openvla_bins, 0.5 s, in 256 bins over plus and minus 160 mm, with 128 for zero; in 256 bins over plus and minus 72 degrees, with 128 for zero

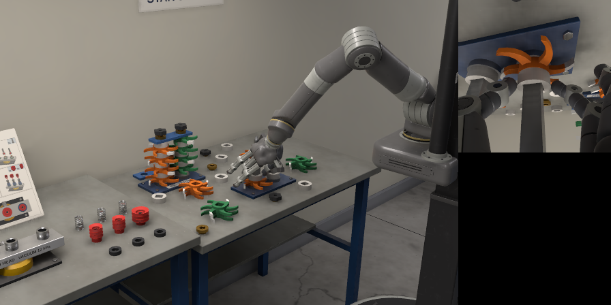R 101 76 2167, -29 62 73, -88 13 -46, 51, tips 0 -39 176, 30 94 176, 0 35 178, -30 95 176. Base. Camera 903, 1 -94 -35

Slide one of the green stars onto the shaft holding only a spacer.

155 104 96 129 119 124 103 128 126 128 128 149 115 128 132 128 128 149 115 128 128 128
